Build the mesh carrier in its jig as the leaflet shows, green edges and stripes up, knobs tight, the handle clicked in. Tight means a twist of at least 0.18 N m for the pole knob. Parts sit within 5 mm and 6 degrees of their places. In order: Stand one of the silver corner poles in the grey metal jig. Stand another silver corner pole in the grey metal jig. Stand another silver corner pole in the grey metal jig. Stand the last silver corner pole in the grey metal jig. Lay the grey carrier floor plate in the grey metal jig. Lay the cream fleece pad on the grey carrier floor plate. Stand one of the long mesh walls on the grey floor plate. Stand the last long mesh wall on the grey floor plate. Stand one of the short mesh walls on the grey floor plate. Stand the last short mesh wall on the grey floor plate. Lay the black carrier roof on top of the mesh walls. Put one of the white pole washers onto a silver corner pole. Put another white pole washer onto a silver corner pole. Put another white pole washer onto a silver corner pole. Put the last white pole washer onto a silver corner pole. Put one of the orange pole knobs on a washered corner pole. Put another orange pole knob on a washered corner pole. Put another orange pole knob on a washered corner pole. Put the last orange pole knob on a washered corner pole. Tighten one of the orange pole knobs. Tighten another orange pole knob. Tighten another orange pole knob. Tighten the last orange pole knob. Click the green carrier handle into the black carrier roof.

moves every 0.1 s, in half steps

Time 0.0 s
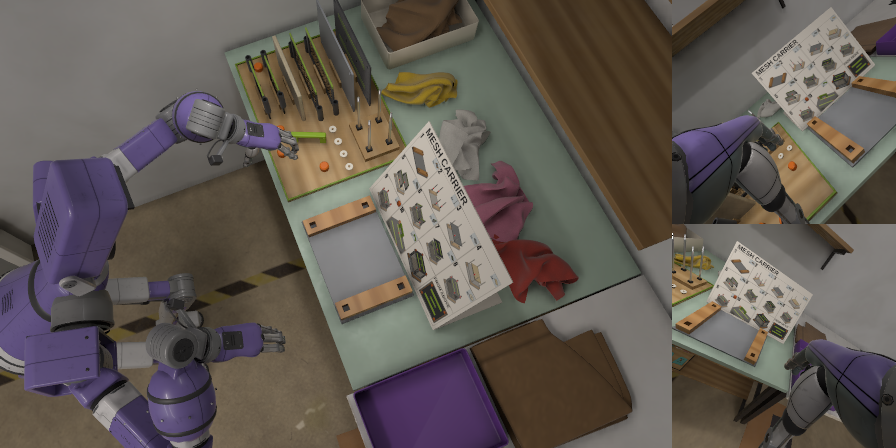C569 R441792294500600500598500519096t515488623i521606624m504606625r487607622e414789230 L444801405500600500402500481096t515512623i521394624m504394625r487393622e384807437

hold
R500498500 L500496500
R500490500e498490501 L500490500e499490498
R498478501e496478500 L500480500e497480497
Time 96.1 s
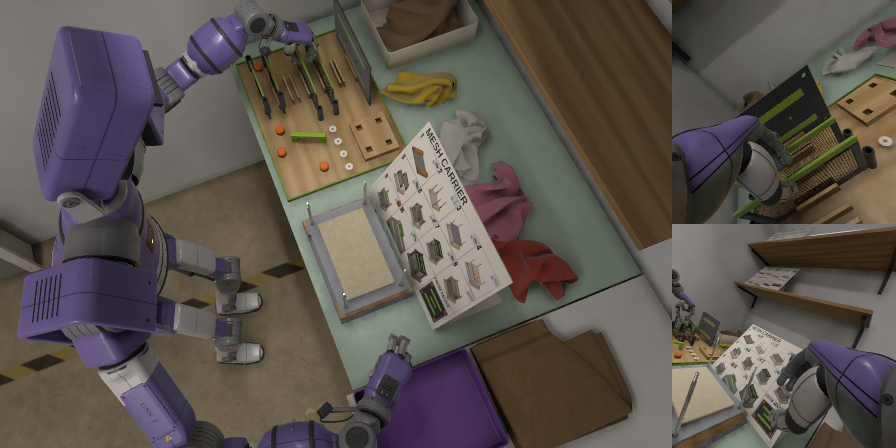C569 R512796290510584554555450567034t515523624i524571625m506571625r490540566e424765240 L460820492501600500407501464020t515471624i523435625m506436625r490460566e378783443

L495530498t500496500i500504500m500505500
L495520498t500496500i500504500m500505500
L499508498t500496500i500504500m500505500
Lt500496500i500504500m500505500
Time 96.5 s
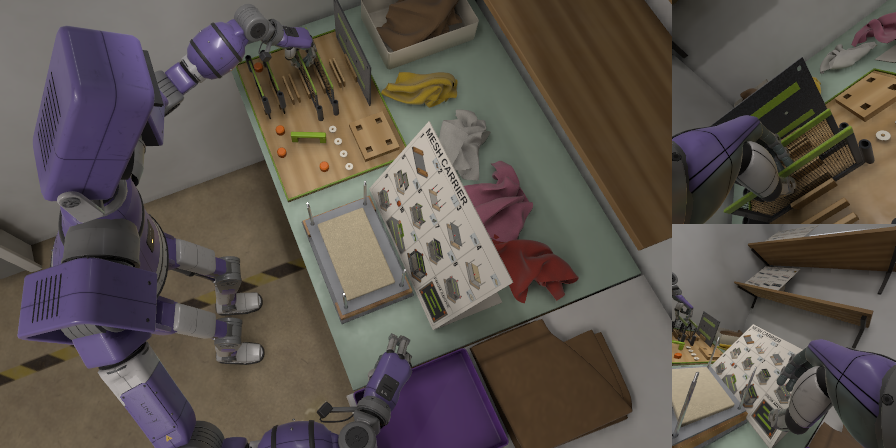C569 R512796290510584554554450567034t515523624i524571625m506571625r490540566e424765240 L459824491501600500407501464010t515466624i523440625m506442625r490460566e377784441

Lt500496500i500504500m500505500
Lt500496500i500504500m500505500
Lt500496500i500504500m500506500
Lt500501500i500505500m500501499
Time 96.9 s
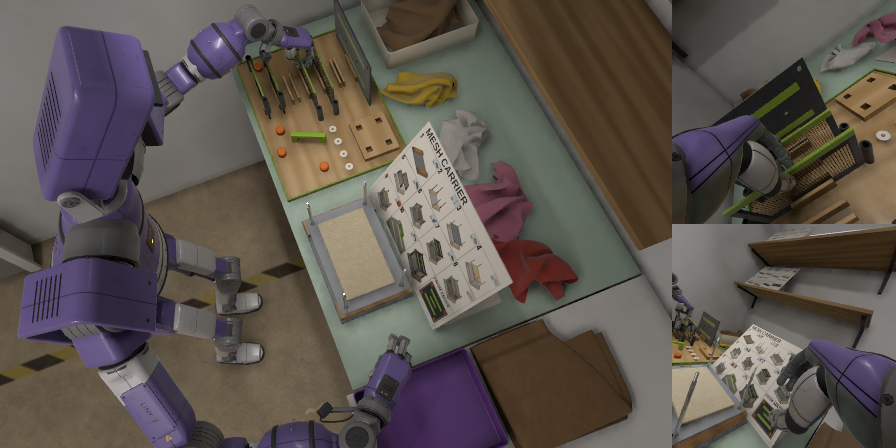C569 R512796290510584554555450567034t515523624i524571625m506571625r490540566e424765240 L459824491501600500407501464003t515463625i523445625m506446626r490460566e377784441

Lt500501500i500505500m500500499
L500498500t500497499i500501500m500503499
L500490500t502479493i499506497m499511496r500500499
L498468501t504464483i497514493m498518491r500500497
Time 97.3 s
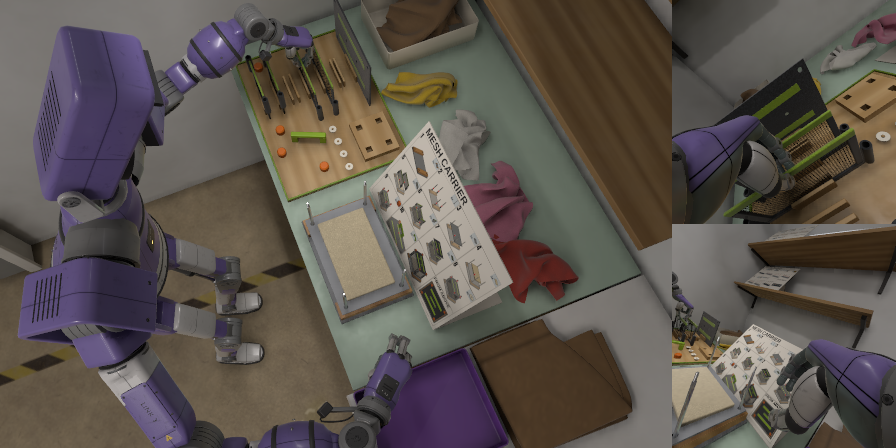C569 R512796290510584554555450567034t515523624i524571625m506571625r490540566e424765240 L459822491501600500407501464000t515462624i524447625m506447626r490460565e377784441

L500444500t507456473i495520489m498523485
L508428483t506458474r500500497
L516422462t506458474i494520489m497524484r500500497
L528432438t506459475
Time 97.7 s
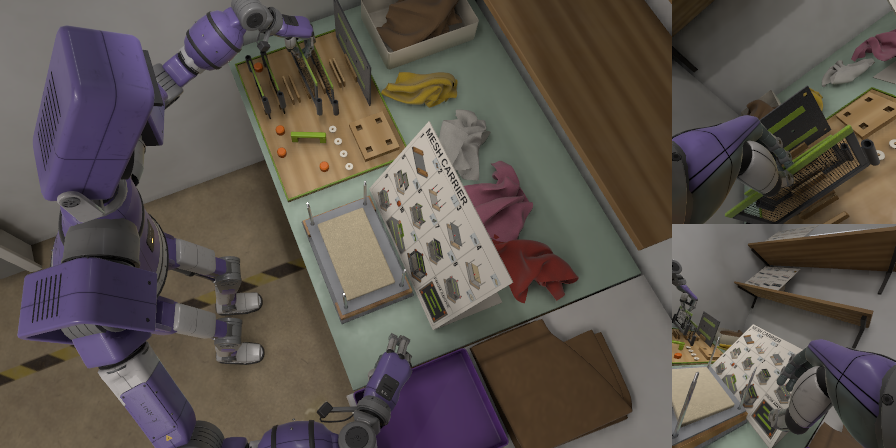C569 R512796290510584554554450567034t515523624i524571625m506571625r490540566e424765240 L462807486501600501407501464000t515460624i524447625m506447626r490460561e377782444

L539444418r500500497
L544446409
L543448407r500499497e541506495
L541450408
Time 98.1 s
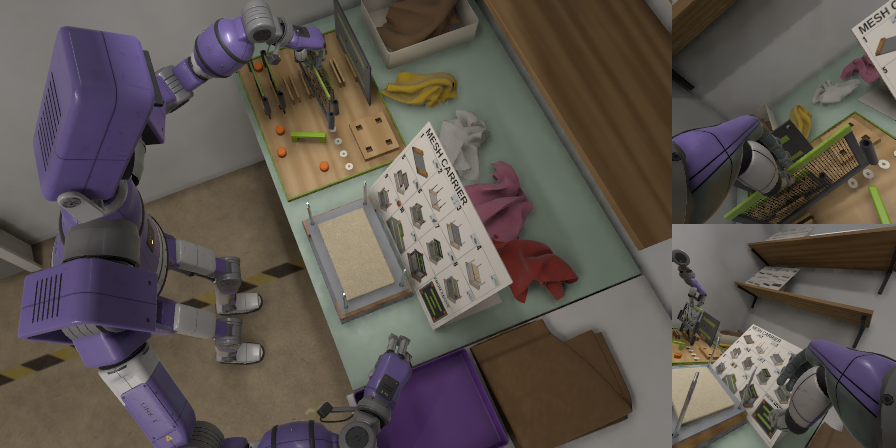C569 R512796290510584554555450567034t515523624i524571625m506571625r490540566e424765240 L471795467501600501407501464000t515460624i523447625m506448626r490459558e383783444

L544450409498500501500
L546450410r500499498
L545452413
L544454411
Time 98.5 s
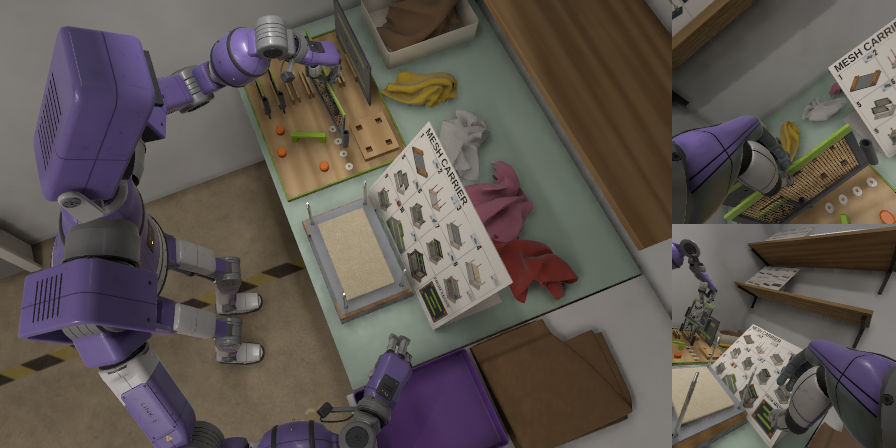C569 R512796290510584554554450567034t515523624i524571625m506571625r490540566e424765240 L479786449500600500407500463000t515460624i523447625m506448626r490458556e397782443

L545456408
L546462404499500498500
L545468398
L540478396
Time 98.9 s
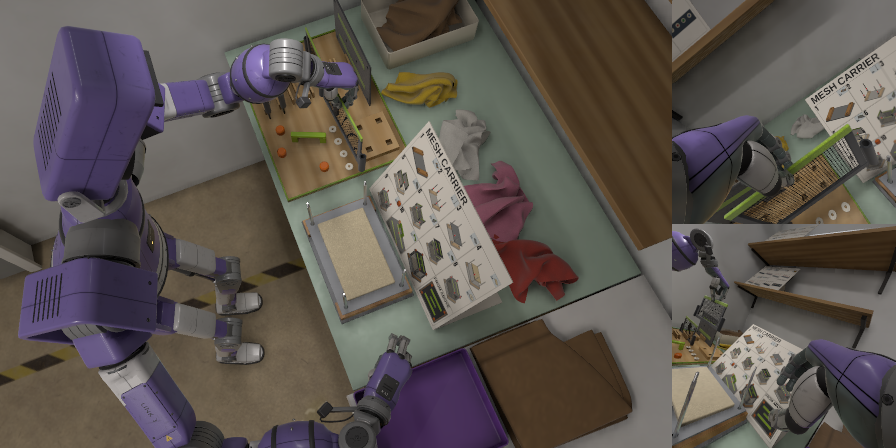C569 R512796290510584554555450567034t515523624i524571625m506571625r490540566e424765240 L490777425501600500407501463000t515460624i523447625m506448626r490458556e414780437

L537486395499500498500
L538492396500502496500
L539496398
L537500399501500497500
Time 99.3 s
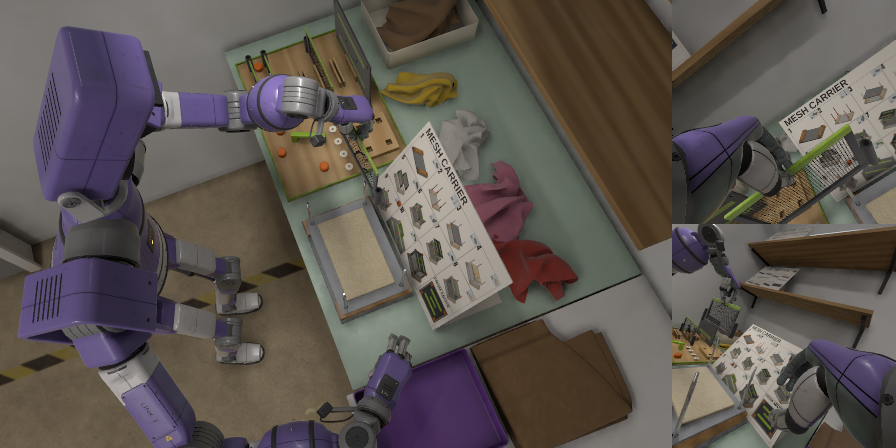C569 R512796290510584554555450567034t515523624i524571625m506571625r490540566e424765240 L499775403503600501407503464000t515460624i523447625m506448626r490458556e427779425

L536502397501500497500
L537500395500500496500
L538498392e545482437
L538498392501500497500t506459476m497525483r500499500e548464455
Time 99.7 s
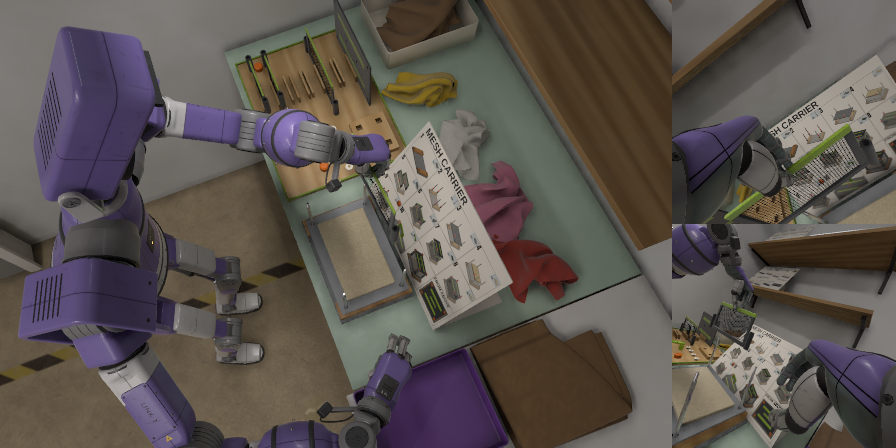C569 R512796290510584554555450567034t515523624i524571625m506571625r490540566e424765240 L507775380505600502407505463000t515460624i523447625m506448626r490458556e437776411

L535500400501500497500e546456471
L527506421e535462480
L518510446499502498500e522474486
L510506472e510486493
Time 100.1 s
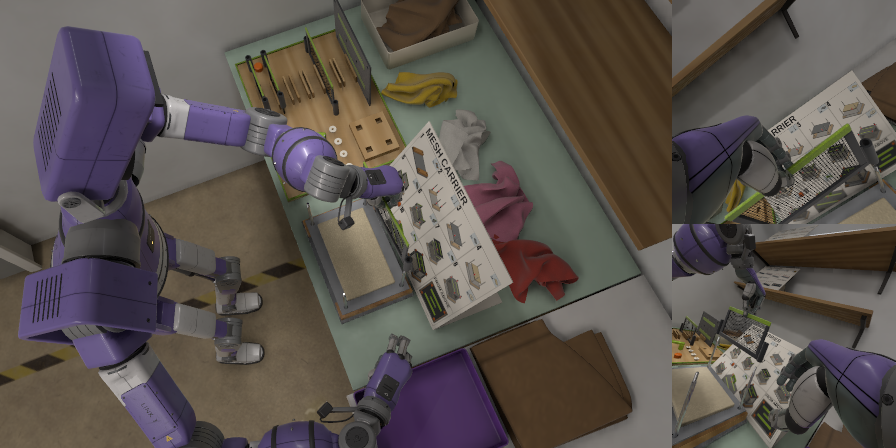C569 R512796290510584554554450567034t515523624i524571625m506571625r490540566e424765240 L512777364506600503407507464000t515461624i523447625m507448626r490457556e446768405

L503502492499500498500
hold
hold
L502506504502506499500
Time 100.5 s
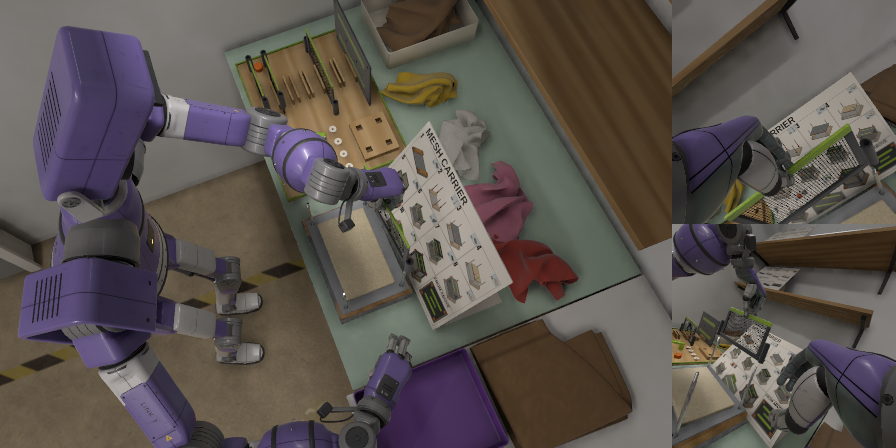C569 R512796290510584554555450567034t515523624i524571625m506571625r490540566e424765240 L513777364507600503407507464000t515461624i523447625m507448626r490457556e446768405

L502510506506510499500e500494520
L500508504e503492516
L499502503503502501500
hold
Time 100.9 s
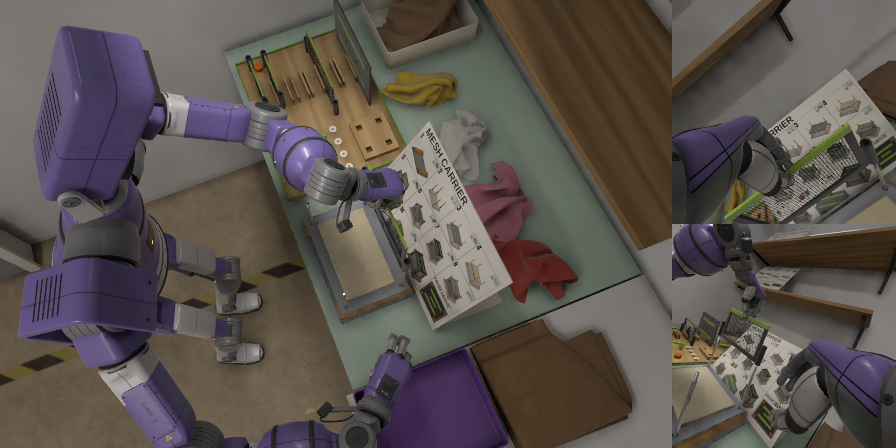C569 R512796290510584554555450567034t515523624i524571625m506571625r490540566e424765240 L513778365507600506406508468000t515461624i523447625m507448626r490457556e446767408

hold
L501502497
L501504497e503494507
L499506498e506490513
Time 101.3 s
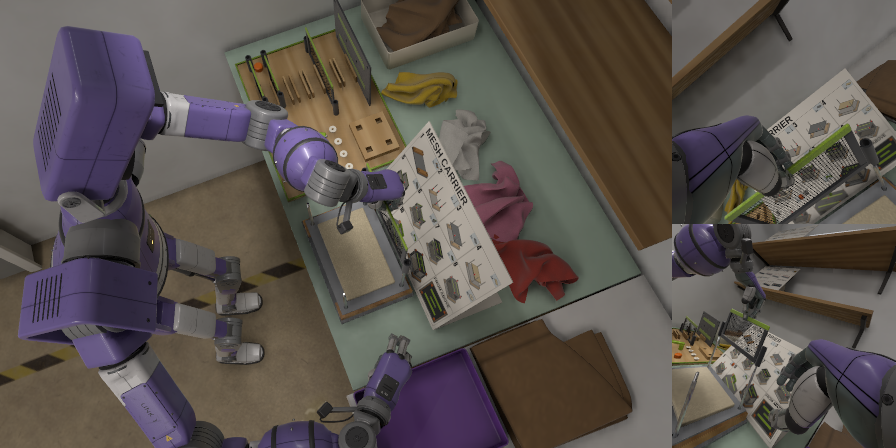C569 R512796290510584554555450567034t515523624i524571625m506571625r490540566e424765240 L513779364507600506406508468000t515461624i523447625m507448626r490457556e446767408

L500506500e503490512
L501508502
L500512500t505460476m497525482
L498518501501502502500
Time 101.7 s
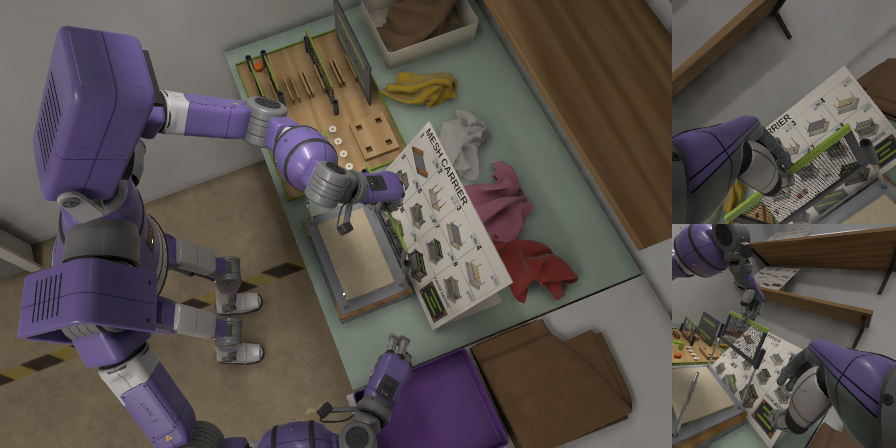C569 R512796290510584554555450567034t515523624i524571625m506571625r490540566e424765240 L513781364506600506406508468000t515461624i523447625m506448626r490457556e446766410

L498516501
L500518500500500500500
L500520500
L500514500
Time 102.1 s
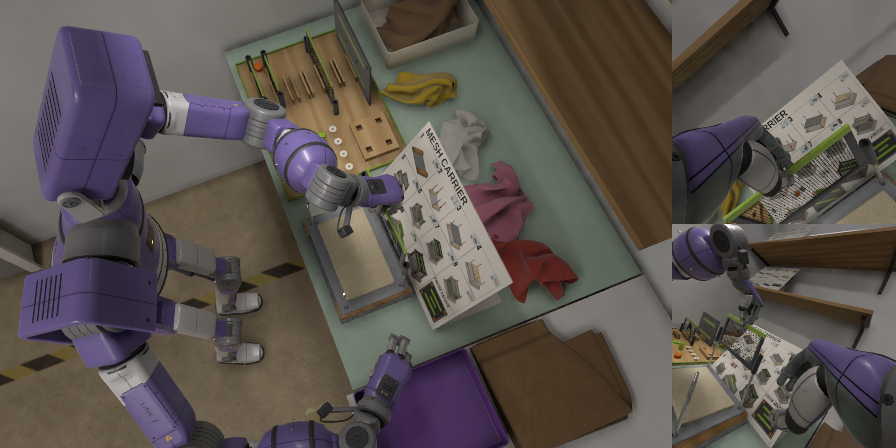C569 R512796290510584554555450567034t515523624i524571625m506571625r490540566e424765240 L513785365506600506405508469000t515461624i523447625m506448626r490457556e445768410

hold
hold
hold
L500488500
L500478500
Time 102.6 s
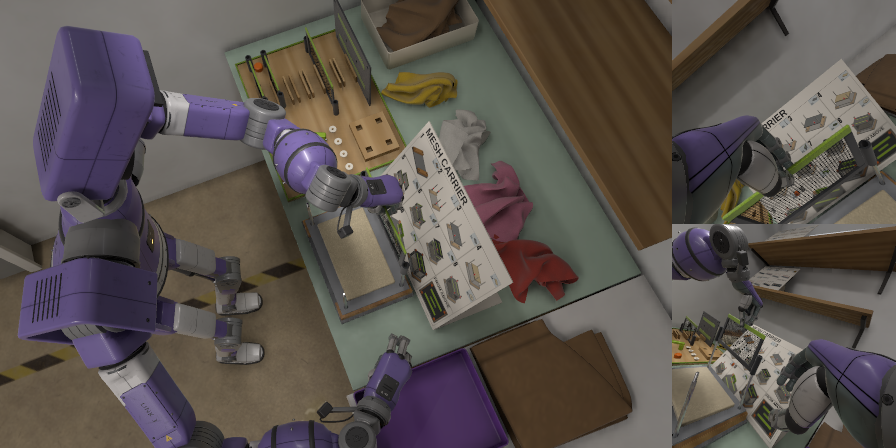C569 R512796290510584554555450567034t515523624i524571625m506571625r490540566e424765240 L513785365506600506405508468000t515461624i523447625m506448626r490457556e445768410

L500472500
L500472500
L500472500
L500476500
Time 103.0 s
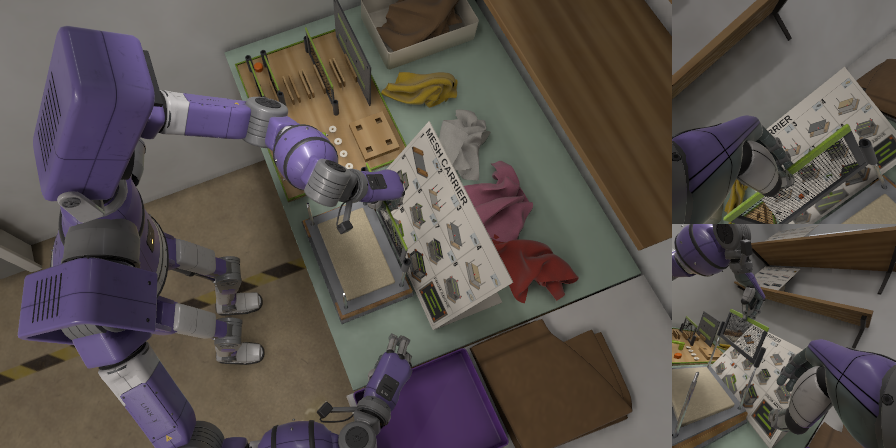C569 R512796290510584554555450567034t515523624i524571625m506571625r490540566e424765240 L513779365506600506405508469000t515461624i523447625m506448626r490457556e447765409

L500486500
hold
Lt505460477i496520490m497526482
hold
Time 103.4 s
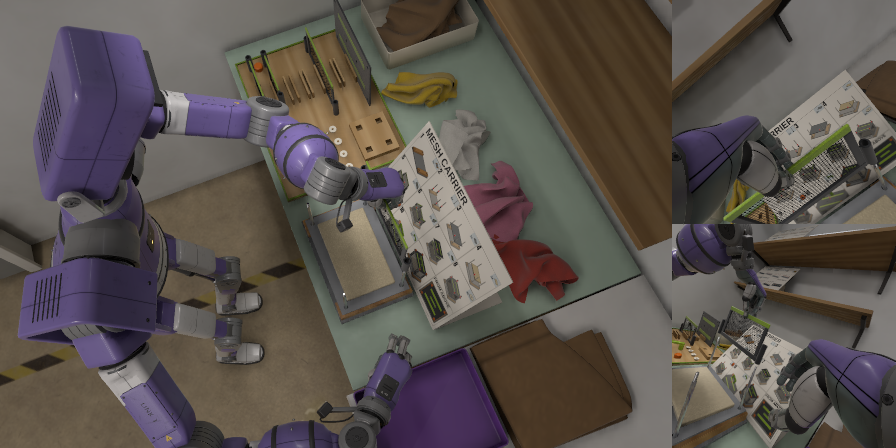C569 R512796290510584554555450567034t515523624i524571625m506571625r490540566e424765240 L513777365506600506405508469000t515461624i523447625m506448626r490457556e447764409

hold
L500504500
L500510500497502499500
L500510500
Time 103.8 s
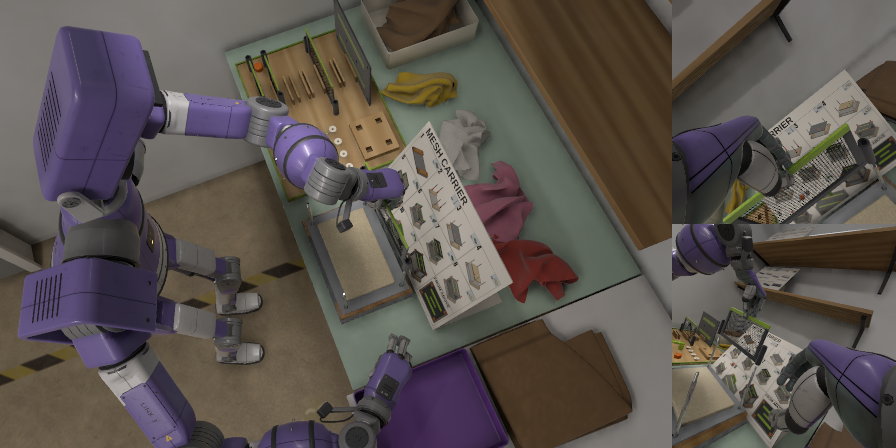C569 R512796290510584554555450567034t515523624i524571625m506571625r490540566e424765240 L513778365507600505405508469000t515461624i523447625m506448626r490457556e447765409

L500506500
L502506499
L502508499
L500510500
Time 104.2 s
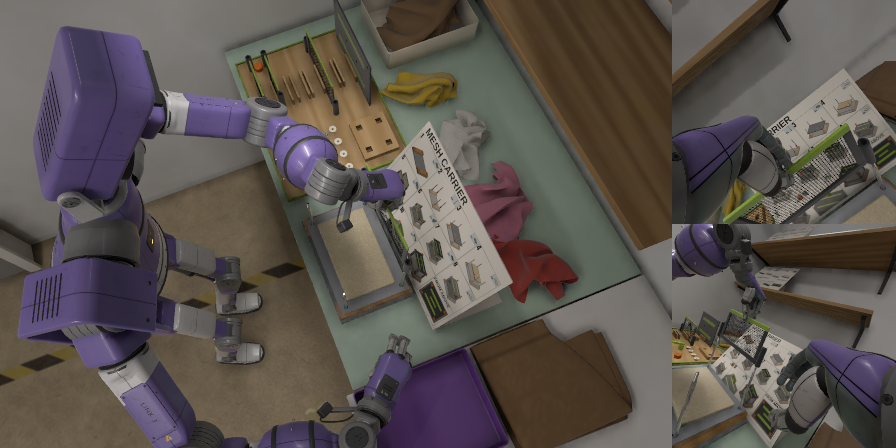C569 R512796290510584554555450567034t515523624i524571625m506571625r490540566e424765240 L513780365507600505405508469000t515461624i523447625m506448626r490457556e446766410

L498512501
L500514500
L500516500
L500520500m497526481
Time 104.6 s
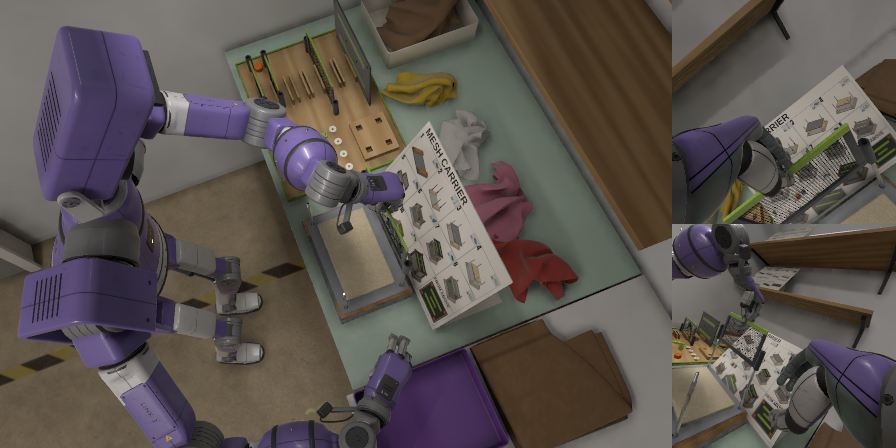C569 R512796290510584554555450567034t515523624i524571625m506571625r490540566e424765240 L513783365507600505405508469000t515461624i523447625m506448626r490457556e445767410

L500522500
L500514500
hold
hold
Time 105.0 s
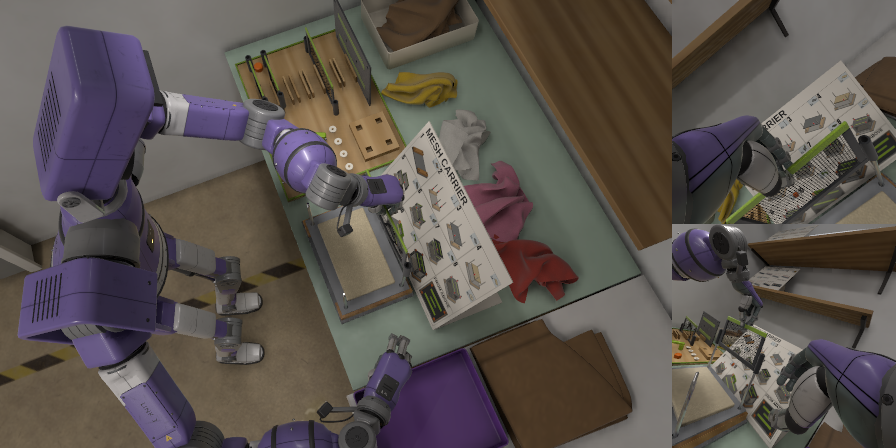C569 R512796290510584554554450567034t515523624i524571625m506571625r490540566e424765240 L513786365507600505405508469000t515461624i523447625m506448626r490457556e444769410

hold
L500488500
L500478500e510486502
L502470499
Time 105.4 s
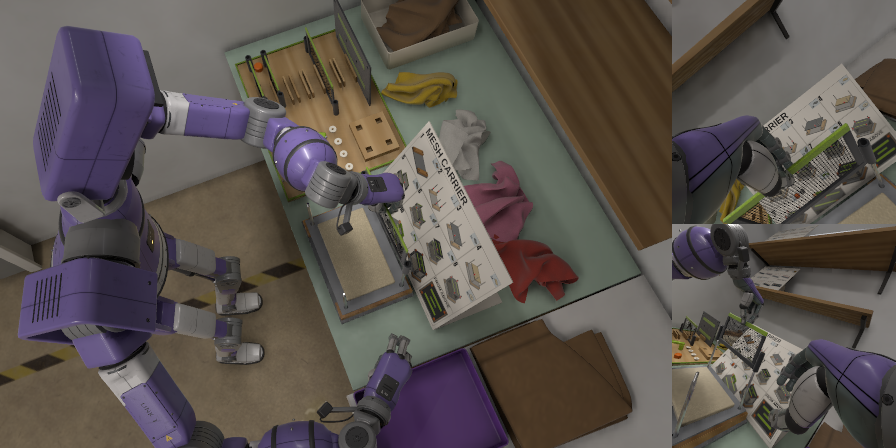C569 R512796290510584554555450567034t515523624i524571625m506571625r490540566e424765240 L513783365507600505405508469000t515461624i523447625m506448626r490457556e445768410

L500470500
L500470500
L500474500
L499484498
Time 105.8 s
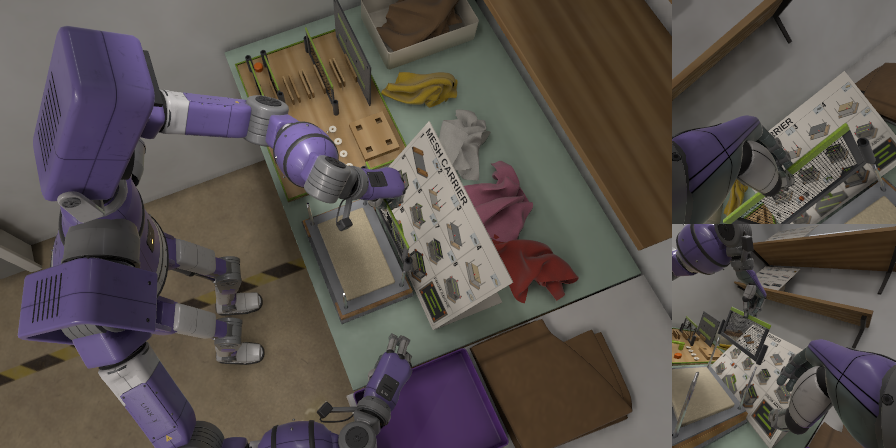C569 R512796290510584554554450567034t515523624i524571625m506571625r490540566e424765240 L513777365507600505405508469000t515461624i523447625m506448626r490457556e447765410

hold
Lt504461477m497526480
hold
hold
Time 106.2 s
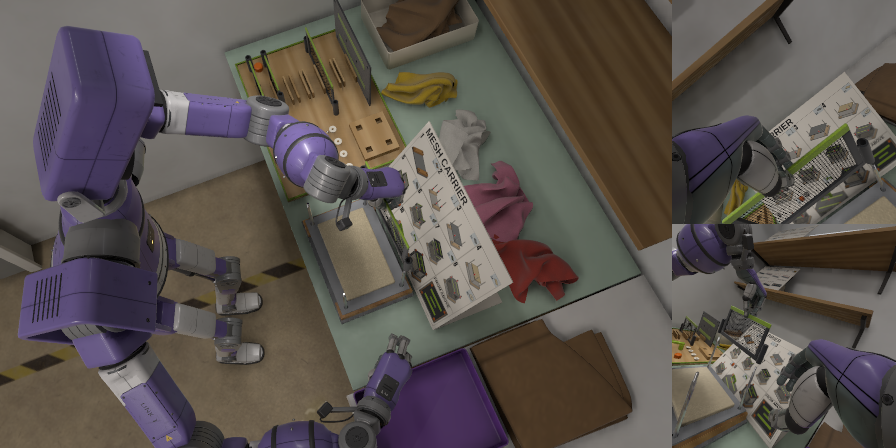C569 R512796290510584554555450567034t515523624i524571625m506571625r490540566e424765240 L513777364507600505405508469000t515461624i523447625m506448625r490457556e447764410

L501506502500502500500
L501512502497504499500
L499510503497504499500
L500502500500502500500
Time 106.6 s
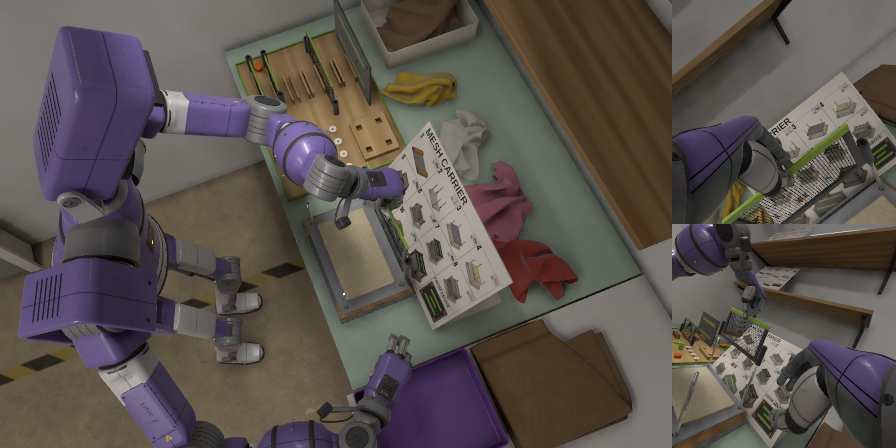C569 R512796290510584554555450567034t515523624i524571625m506571625r490540566e424765240 L513778365507600504405508471000t515461624i523447625m506448625r490457556e446766411

L500500500
hold
hold
hold
L500500500498502501500
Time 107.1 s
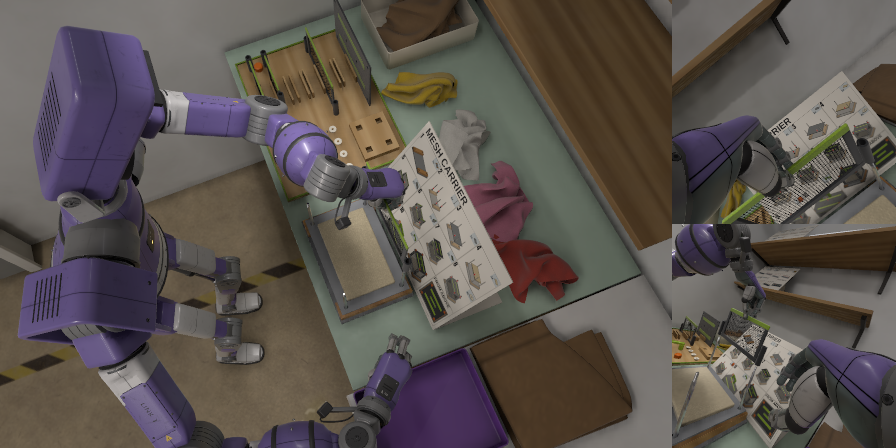C569 R512796290510584554555450567034t515523624i524571625m506571625r490540566e424765240 L513778365507600504404508472000t515461624i523447625m506448625r490457556e446765411

L497502499
L497502499498502501500
L500500500
hold
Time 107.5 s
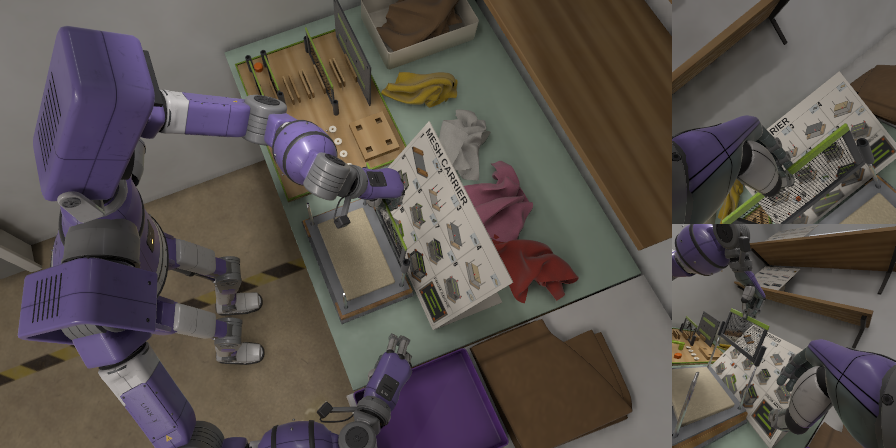C569 R512796290510584554555450567034t515523624i524571625m506571625r490540566e424765240 L513779365506600503404507473000t515461624i523447625m506448625r490457556e446766411

hold
L500500500
L500502500499498498500
L500506500
L500508500
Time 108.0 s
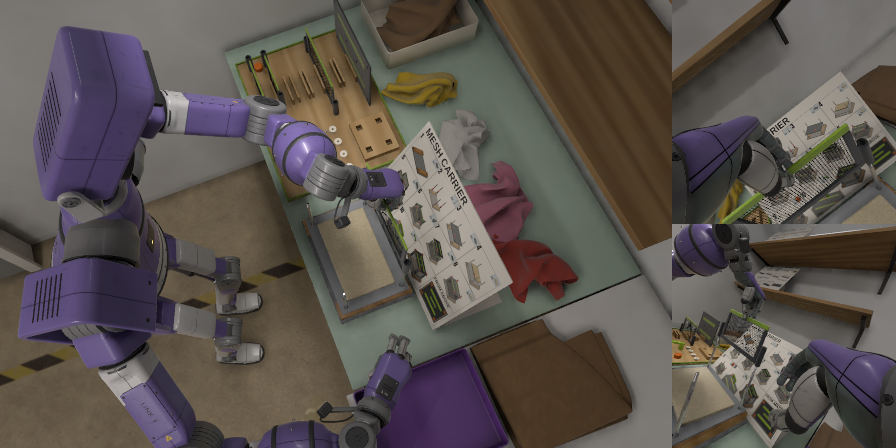C569 R512796290510584554555450567034t515523624i524571625m506571625r490540566e424765240 L513779365507600502404508472000t515461624i523447625m506448625r490457556e445766411

L500510500t503461478m497526480
L500510500
L500514500
L500518500
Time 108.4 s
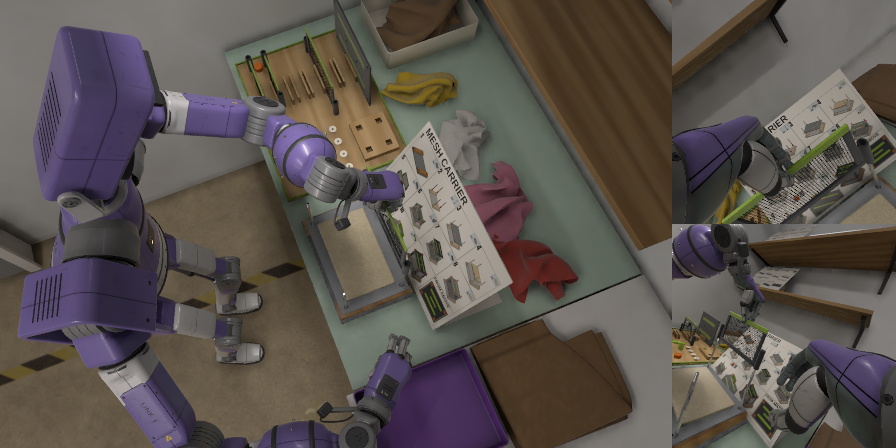C569 R512796290510584554554450567034t515523624i524571625m506571625r490540566e424765240 L513781365507600502404508472000t515461624i523447625m506449625r490457556e445767411

L500522500
L500520500
L500514500
hold
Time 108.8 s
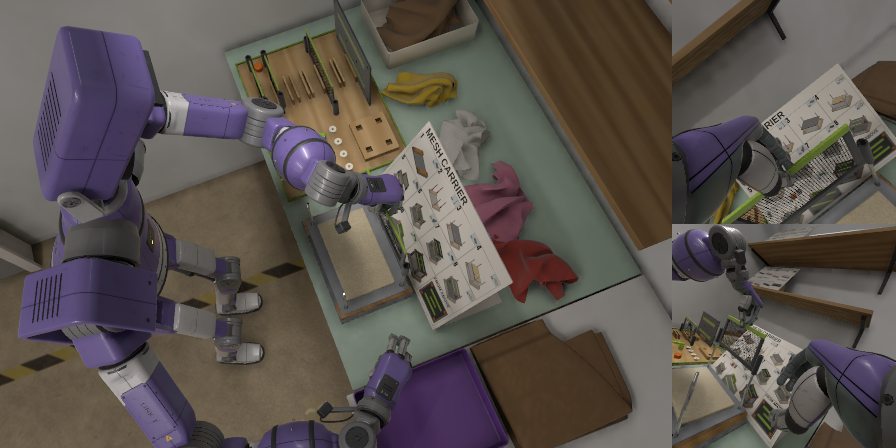C569 R512796290510584554555450567034t515523624i524571625m506571625r490540566e424765240 L513786365507600502404508472000t515461624i523447625m506449625r490457556e443769412

hold
hold
Le499506492
Le489524474
Le481536456
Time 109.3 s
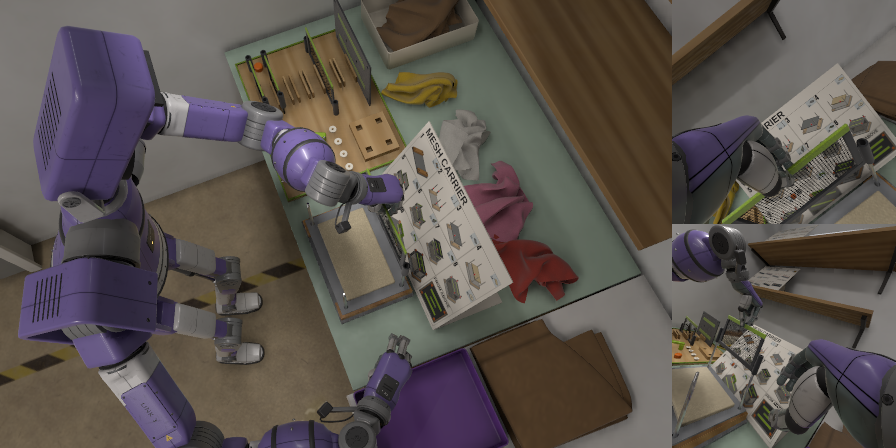C569 R512796290510584554555450567034t515523624i524571625m506571625r490540566e424765240 L513786365507600502404507472000t515461624i523447625m506449625r490457556e442772409

Le478538449
L500500500502500499500e476536445
Le484524457
hold
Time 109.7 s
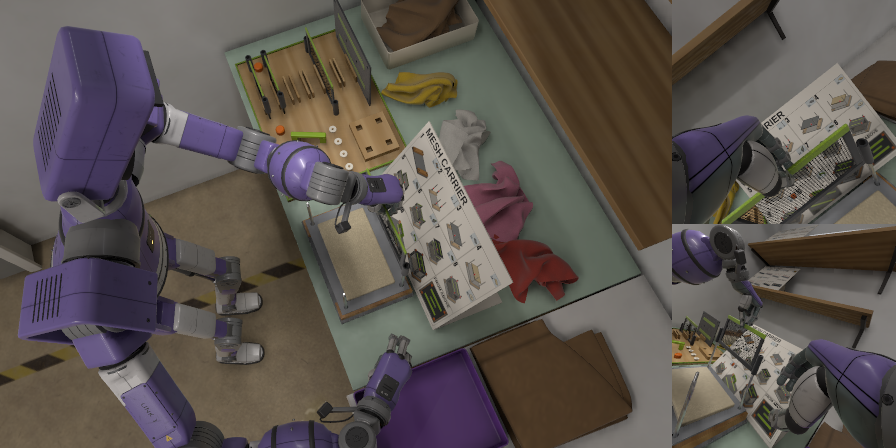C569 R512796290510584554555450567034t515523624i524571625m506571625r490540566e424765240 L513786365507600502404508472000t515461624i523447625m506449625r490457556e438779399

hold
hold
L499520498e496502511
L498542496e493504525
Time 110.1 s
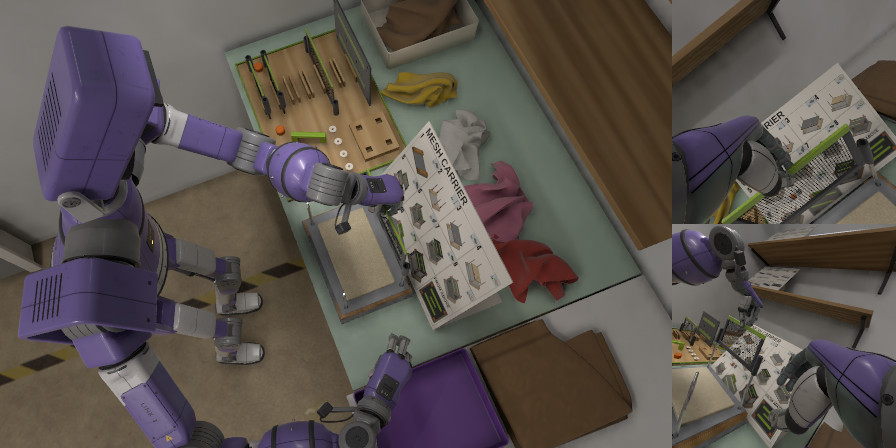C569 R512796290510584554554450567034t515523624i524571625m506571625r490540566e424765240 L513787364507600503404508472000t515461624i523447625m506449625r490457556e437779399

L497560499501502502500e491504534
L498568501e485510531
L498572501e479516516
L497574499e475520507
